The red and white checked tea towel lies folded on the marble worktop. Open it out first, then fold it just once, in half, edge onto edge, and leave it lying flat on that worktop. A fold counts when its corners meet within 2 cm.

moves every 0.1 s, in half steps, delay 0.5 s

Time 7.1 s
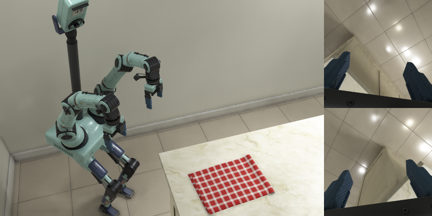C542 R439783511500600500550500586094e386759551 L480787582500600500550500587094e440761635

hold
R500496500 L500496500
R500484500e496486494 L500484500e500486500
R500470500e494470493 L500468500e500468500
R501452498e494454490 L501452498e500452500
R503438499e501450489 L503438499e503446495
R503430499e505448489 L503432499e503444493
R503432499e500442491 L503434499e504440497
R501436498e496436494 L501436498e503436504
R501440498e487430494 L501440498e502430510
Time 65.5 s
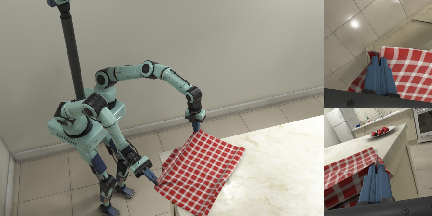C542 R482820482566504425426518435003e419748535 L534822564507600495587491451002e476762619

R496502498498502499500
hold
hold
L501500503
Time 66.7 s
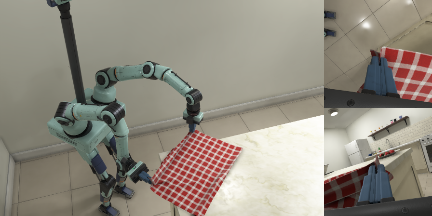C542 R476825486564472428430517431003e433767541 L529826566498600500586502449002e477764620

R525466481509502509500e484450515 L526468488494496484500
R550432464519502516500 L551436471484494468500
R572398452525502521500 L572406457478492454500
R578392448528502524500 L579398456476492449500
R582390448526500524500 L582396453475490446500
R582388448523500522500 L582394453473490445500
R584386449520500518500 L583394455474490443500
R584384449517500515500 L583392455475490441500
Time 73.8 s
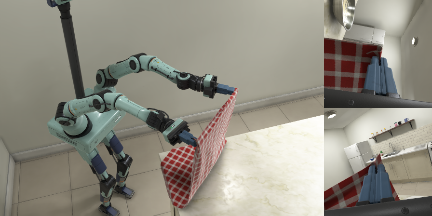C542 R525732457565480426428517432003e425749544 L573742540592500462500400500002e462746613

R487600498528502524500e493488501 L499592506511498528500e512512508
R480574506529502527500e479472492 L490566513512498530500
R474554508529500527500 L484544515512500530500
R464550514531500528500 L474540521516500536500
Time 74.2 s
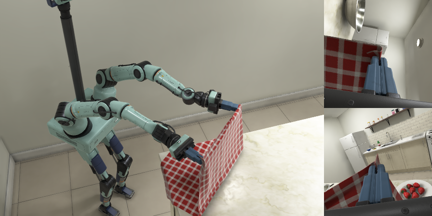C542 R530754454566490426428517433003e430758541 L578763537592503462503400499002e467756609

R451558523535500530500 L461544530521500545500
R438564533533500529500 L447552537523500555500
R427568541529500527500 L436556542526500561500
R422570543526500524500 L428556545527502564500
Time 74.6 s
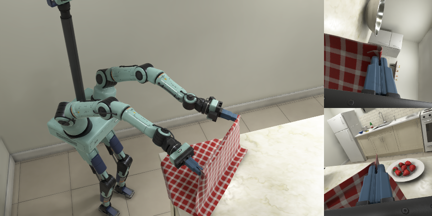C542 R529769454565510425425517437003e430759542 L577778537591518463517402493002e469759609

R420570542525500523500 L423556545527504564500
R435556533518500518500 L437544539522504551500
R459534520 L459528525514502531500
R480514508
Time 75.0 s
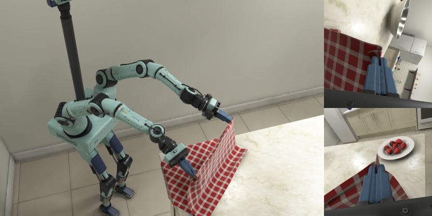C542 R521779458562533429422517439003e422750538 L571784541583543466540410484002e470756614

L495506506
R496500498502500501500
hold
hold
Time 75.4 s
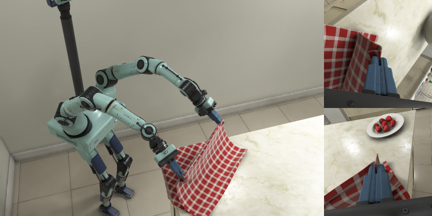C542 R510789465558548434421515441003e414741539 L560792547564571472565430472002e471754618

hold
hold
hold
hold
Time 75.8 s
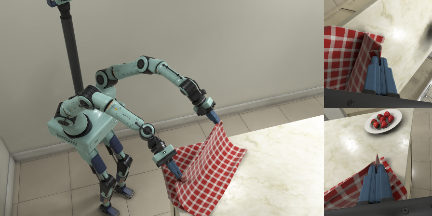C542 R509791466557550435420515441003e412740539 L558793548562574473568433471002e471754619

hold
R520468485497502496500 L522476491494498484500
R541438475494502495500 L543452480488496470500
R557414465487500490500 L558432470482496454500
R559408459483500485500 L562426467480496449500
R556410460475500477500 L559426468479496446500
R553412463467502471500 L553430472479498446500
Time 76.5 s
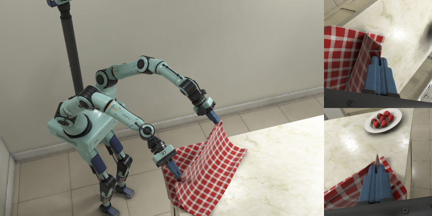C542 R509791466557550435421515441003e412740538 L558793548562574473568433471002e471754619

R546426469464502469500 L543440479481498451500
R536436475465500470500 L536452484484500459500
R529446481467500471500e545534535 L530460488486498464500
R526450483469500472500e539538521 L528464489487498467500
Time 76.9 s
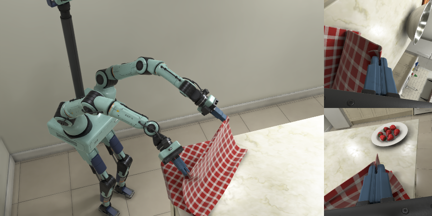C542 R517778461560543432421516440003e415745536 L567783543577554468550416479002e470754617

R526454483469500472500e531544504 L527464491488498465500
R523458484470500475500 L524466491489498468500
R517470488480500482500 L516476494
R506488492493500492500 L507492499497498492500
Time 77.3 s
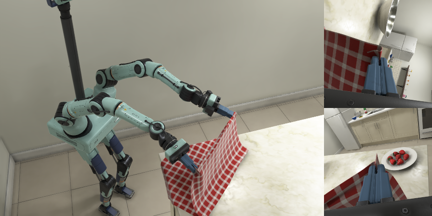C542 R525767456565520426424517438003e423750539 L574774539588529463527404489002e468754613

R492508498508500506500 L497508505504498506500
R480526504518502518500e484470506 L490520513507498517500
R474536508526502524500e473458501 L484528515510498525500
R469542510531502528500 L479534517512498530500
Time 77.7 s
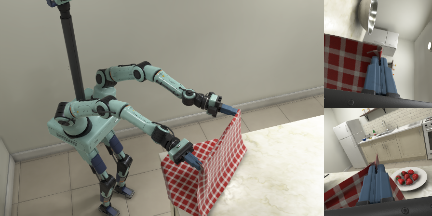C542 R529760454566497425426517434003e429757542 L578768537592510462510401496002e467756608

R467548513533500529500 L477538520514498536500
R460556519534500532500 L469548523516500541500
R450564527534498532500 L461558530520500547500
R440572533531498528500 L448566535523502553500
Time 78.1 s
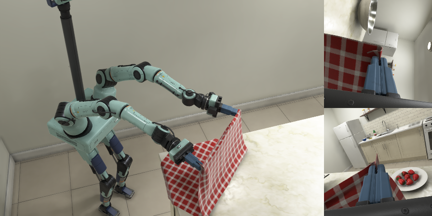C542 R528761454566502425426517435003e429757542 L577769537592514462513401495002e467757608

R432574536526500524500 L442570539524502556500
R429578537522500519500 L434574542525502559500
R426578538518500518500 L433574543525504559500
R437566530515500514500 L441560536521504550500
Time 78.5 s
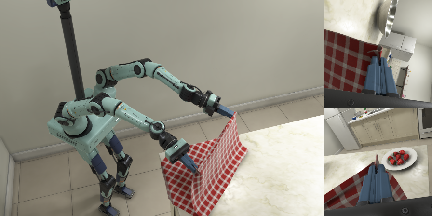C542 R523769457564526427423517439003e423750539 L573775540587534464532406488002e467753612

R459542520 L462538524513502533500
hold
hold
L500504504
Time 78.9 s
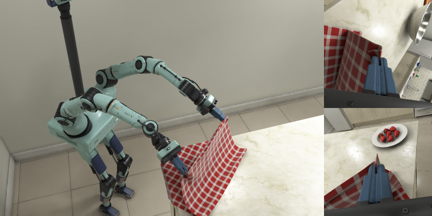C542 R513782463560544433421516440003e415742538 L563786545572562470558422476002e469752617

L501502503502500501500
hold
hold
hold
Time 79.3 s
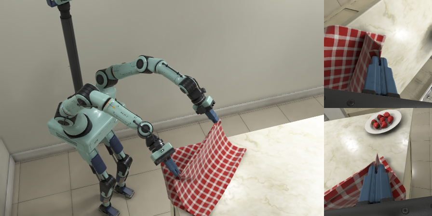C542 R507789467558550435421515441003e410737539 L557792549559576473570435470002e470753618

hold
R475516515498502499500 L474520521509502518500
R450536530e485470537 L451538539518506533500
R440548538496502498500 L440548547520506541500
R442550534495500496500 L444548542518506537500
R449552529494500495500 L452548535516504532500
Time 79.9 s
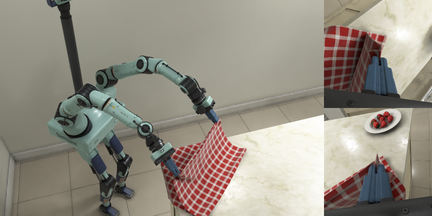C542 R507789467557550435421515441003e410737539 L557793549559577473570436469002e471753618

R449560524489500490500 L455556530517504530500
R448570526485500486500 L452566530518506533500
R446576530477500478500 L451574534519506534500
R448578531471500473500 L450578536519506534500
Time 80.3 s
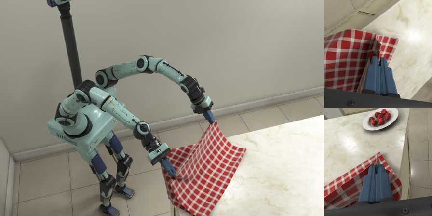C542 R501793470557549434420515441003e409734544 L551797553548585477577447464002e471753620

R453574529464500468500 L453574533518506531500
R459568525459498461500 L459566531517504530500
R466560521455498459500e604596496 L463558527517504526500
R469552518454498456500e614614508 L468550525514504522500
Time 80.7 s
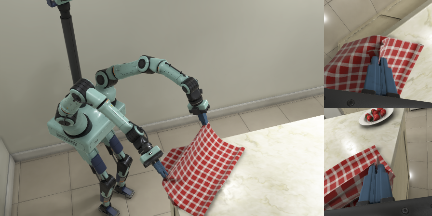C542 R493803475559543432421515441003e404732541 L543805557531594484584465458002e473755620

R472542518452500457500e614630521 L473542520512504517500
R474538517452500457500e603640525 L477536520510502516500
R479528512463500467500e576614523 L482526514
hold
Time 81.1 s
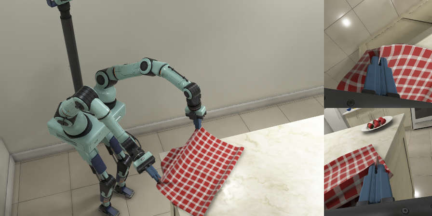C542 R485815480564520426423516438003e409740535 L536817562514599492586484452002e475759620

hold
hold
R498502499 L500502504
hold
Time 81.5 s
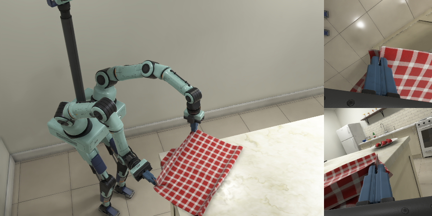C542 R480823483566485426428517433003e427759537 L531824565502600498586497450002e476762619

hold
hold
hold
hold
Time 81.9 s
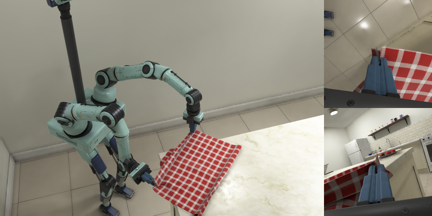C542 R479825484564472429430517431003e433767539 L529826566500600499587500450002e477763619

hold
hold
R494504499 L494504508505500504500
R489506499e506504507 L488504512506500510500
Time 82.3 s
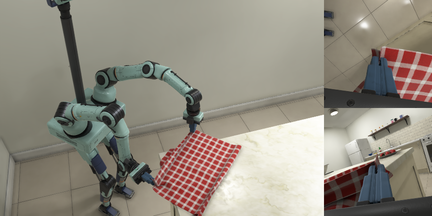C542 R479825484564472429430517431003e433768539 L529826566500600499587500450002e477763619

R489506499 L488504512506500510500
hold
hold
hold
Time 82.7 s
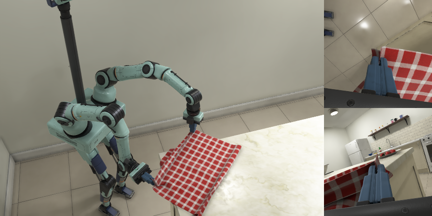C542 R479825484564472429430517431003e433768539 L529826566500600499587500450002e477763619

hold
R497502496500502500528 L500502504502500501528
hold
hold
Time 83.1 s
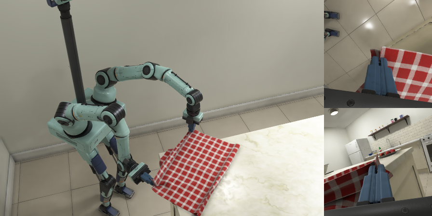C542 R478825484564472429430517430003e434768540 L528827567495600502586505450002e477764619

R502500501
hold
hold
hold
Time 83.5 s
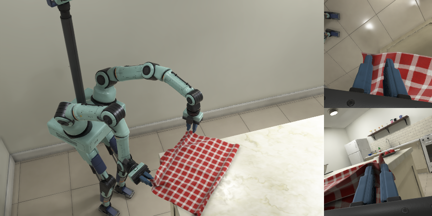C542 R478825484564472428430517431029e434768540 L528827568495600502586505450030e477764619

hold
hold
hold
hold
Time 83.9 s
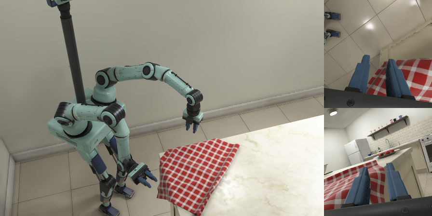C542 R478825484564472428430517431031e434768540 L528827568495600503586506450030e477764619

hold
hold
hold
hold
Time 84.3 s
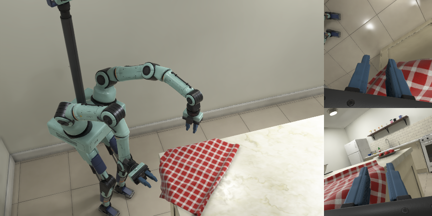C542 R478825484564472428430517431031e434768540 L528827568495600503586506450030e477764619

hold
hold
hold
hold
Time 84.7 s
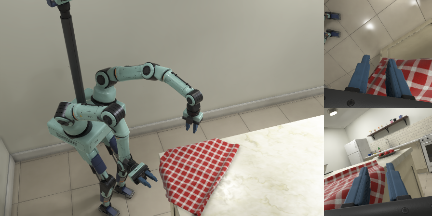C542 R478825484564472428430517431031e434768540 L528827568495600503586506450030e477764619

hold
hold
hold
hold
